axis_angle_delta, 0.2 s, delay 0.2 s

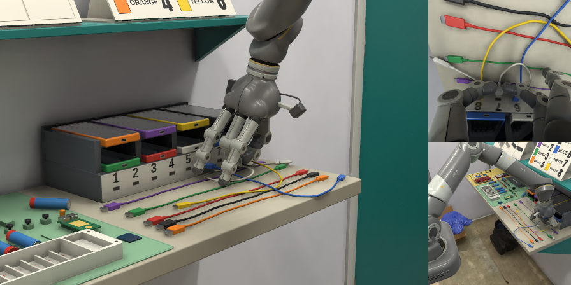R 697 119 22, 21 11 -97, -20 98 7, 8, tips 0 -17 159, 30 95 176, 0 14 161, -30 95 176. Camera -204 1061 352, 70 -68 -22, -70 -72 -1

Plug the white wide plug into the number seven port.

position: 1.1 0.1 0.0; rotation: -0.85 -0.28 -0.45 0.7; gripper: 0.0; thumb: 0.0 0.7 -0.5; index: 0.0 -0.2 0.1; middle: 0.0 -1.1 -0.6; ring: 0.0 0.0 0.0
